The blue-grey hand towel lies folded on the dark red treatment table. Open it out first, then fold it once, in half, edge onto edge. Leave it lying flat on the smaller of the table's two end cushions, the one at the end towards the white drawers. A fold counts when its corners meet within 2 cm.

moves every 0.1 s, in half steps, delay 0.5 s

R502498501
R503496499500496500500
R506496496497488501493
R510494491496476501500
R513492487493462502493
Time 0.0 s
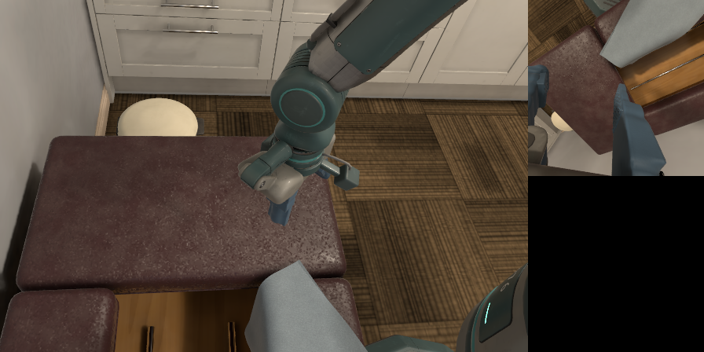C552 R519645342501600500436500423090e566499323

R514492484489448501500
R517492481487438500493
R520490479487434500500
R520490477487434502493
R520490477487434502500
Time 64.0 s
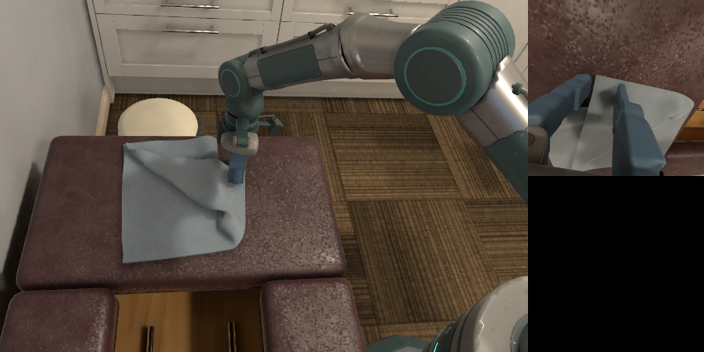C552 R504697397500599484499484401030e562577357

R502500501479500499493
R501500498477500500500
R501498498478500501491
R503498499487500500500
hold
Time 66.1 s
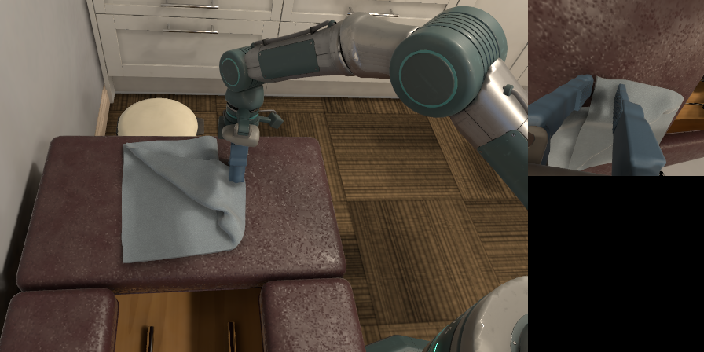C552 R504695397500598479500479402048e562577358

hold
R501498498
hold
R501500498
R501500498497500501500
hold
R501500498500502500500
R499500496500502500500
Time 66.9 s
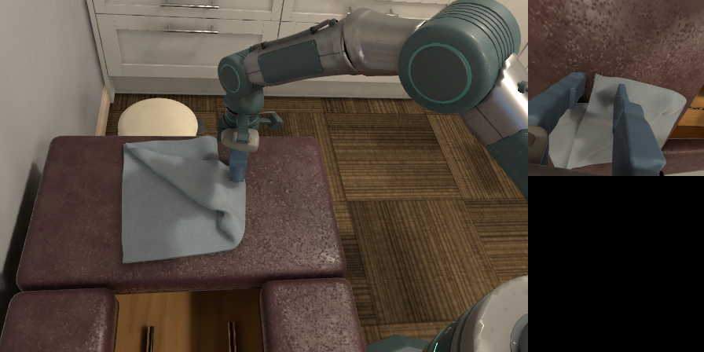C552 R504694396500599483500483401048e562575356

R499502496
R501506498
R503508499
R503508499
R502508501
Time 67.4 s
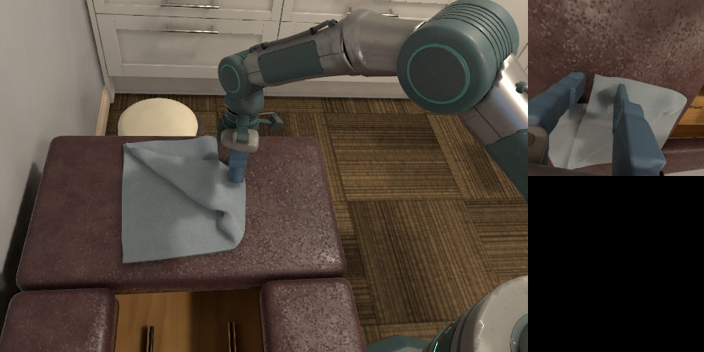C552 R503694396500598482499482402048e562575356

R500510500
R501496498
hold
hold
hold
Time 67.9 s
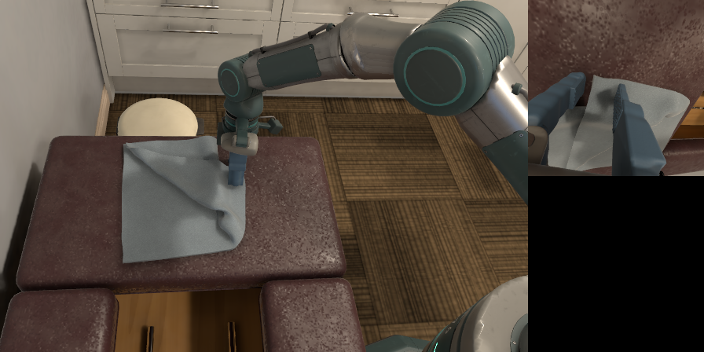C552 R504696396500598482499482402048e562576357

hold
hold
R501498498500500500494
R501498498498500499487
hold
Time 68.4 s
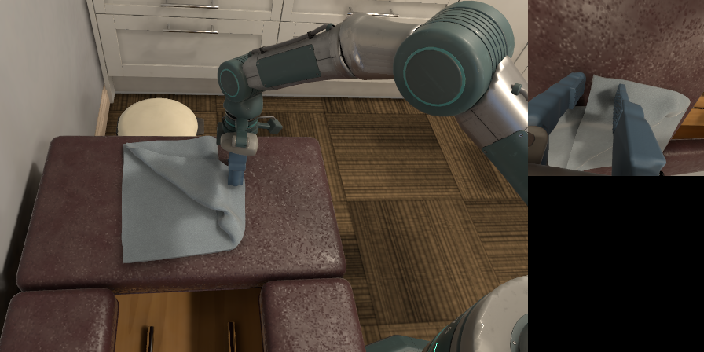C552 R503696396500598482499482402048e562576356

R502498501496500501494
R503498499493500502500
R503498499491500501494
R501496498487500500500
R503498499484500499493
R502500501481500500500
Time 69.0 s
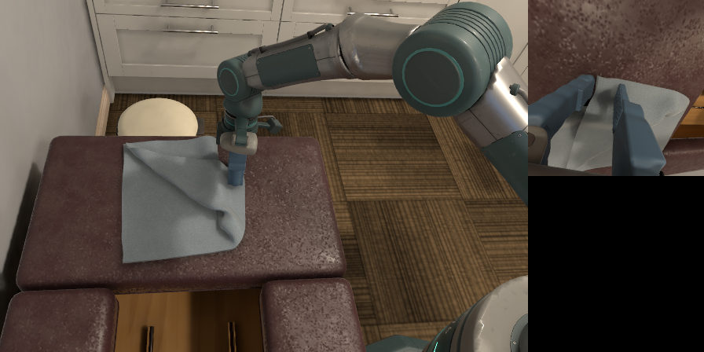C552 R503696396500598480499480402029e562577357

R502498501478500501494
R501498498478500501500
R501498498483500501487
hold
hold
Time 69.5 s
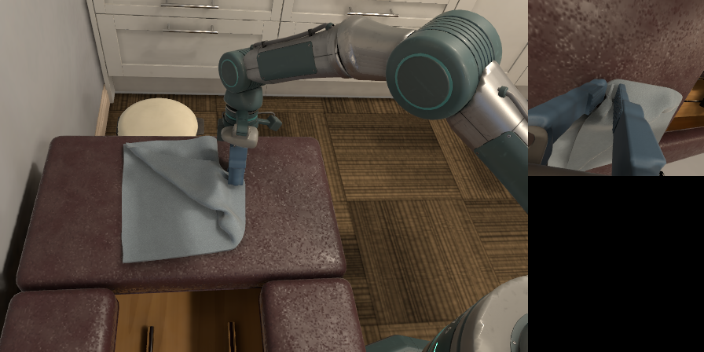C552 R503696396500594466500466406014e562583361

R501498496500500500500
hold
hold
R501490498
R498482495503502499500
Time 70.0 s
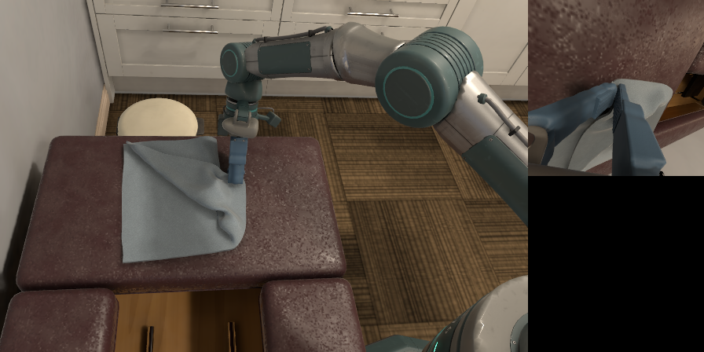C552 R503696396499590457500457410002e562591365

R492470491513506500500
R486460485523512501500
R481454481537518502500
R476454477548526502500
R468456470547532499500
R462458464540538499500
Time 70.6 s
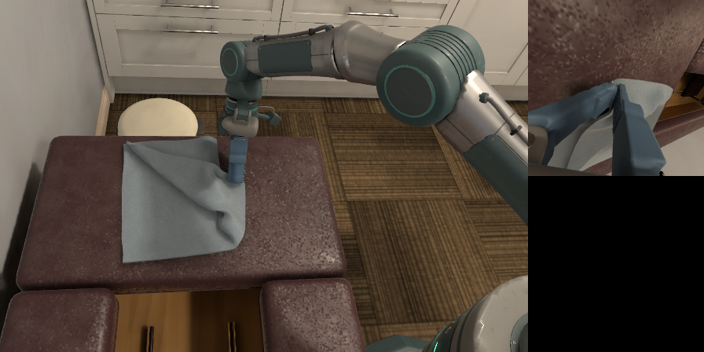C552 R503694395499591458499458409002e562586363

R453464457525544500500
R447466450512550502500
R442476447503554503500
R441482444497556503500
R441492444494556504500
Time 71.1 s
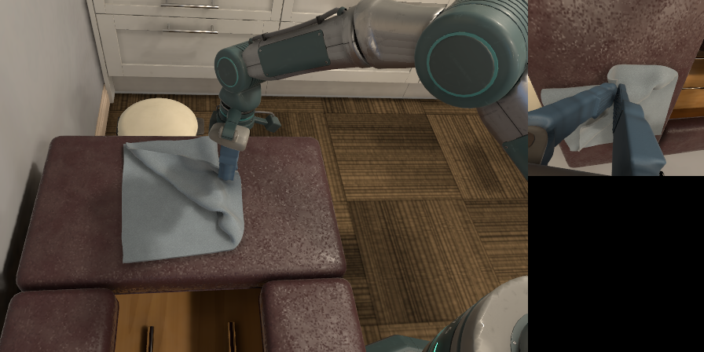C552 R496683389494600493477492403002e563563345

R441502444494556504500
R439512443495554502500
R439518443495554502500
R441522444494550504500
R445526445494544504500
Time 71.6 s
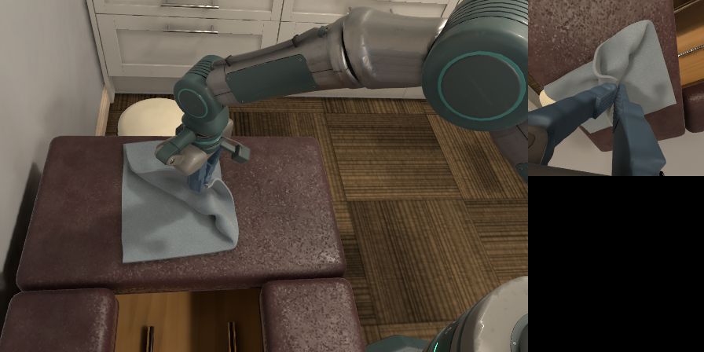C552 R481677376493600504435499424001e556563334

R448530453495538502500
R457536460497530503500
R468536470499520504500
R480532478499512502500
R489524488499506502500
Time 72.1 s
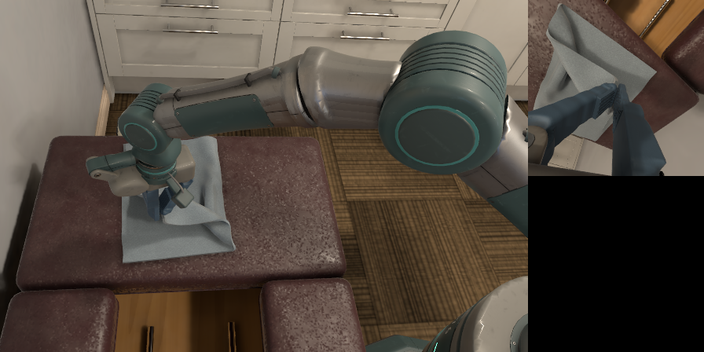C552 R464682361493600503407495464001e546573328

R496516494499504502500
hold
hold
hold
R502498501
